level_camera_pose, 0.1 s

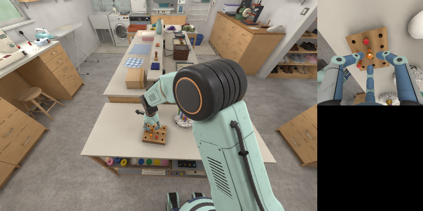R -43 635 376, 0 100 0, 78 0 62, 35, tips 0 -25 147, 22 13 147, -22 13 147. Base. Camera 742, 0 75 66, 100 0 0
R489659344500600500578500562035t500500500i500500500m500500500 B500500500

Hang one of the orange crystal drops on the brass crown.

R489661344500600500578500562025t500505500i495498500m505497500
